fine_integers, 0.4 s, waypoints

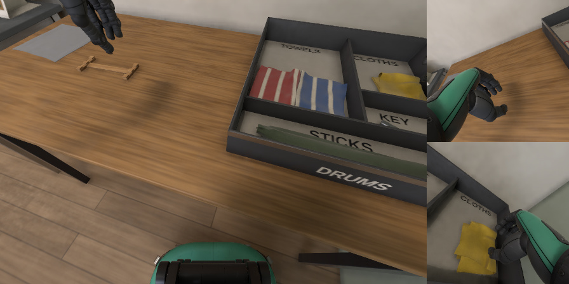R 603 -587 104, 22 -18 -96, 84 -47 28, 40, tips 15 23 125, 21 80 126, 4 75 125, -12 73 121, -28 78 109. L 509 186 232, 8 -17 -98, -100 -1 -8, 30, tips 15 -24 125, 21 -69 125, 4 -69 126, -13 -69 122, -27 -71 109. Base. Head 0 43. Camera 182 0 385, 55 0 -83, 0 -100 0
60312,-58709,10404,24775,14469,1474,3988,1510,2288,12463,2055,8042,12571,421,7510,12542,-1237,7345,12136,-2751,7780,10892,50874,18558,23205,21753,-21610,2718,2981,1524,-2447,12464,2108,-6932,12537,412,-6924,12564,-1279,-6942,12181,-2740,-7139,10944,0,0,0,-10,7491

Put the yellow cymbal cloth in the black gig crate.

61364,-59544,5377,24657,14354,1473,930,1513,3626,12427,2056,5862,12553,421,5829,12555,-1238,5845,12139,-2774,6032,10908,50876,18568,23197,21751,-21609,2718,3024,1541,-2380,12462,2103,-6962,12605,417,-6897,12581,-1276,-6948,12178,-2745,-7155,10945,7,6,-3,-8,7491
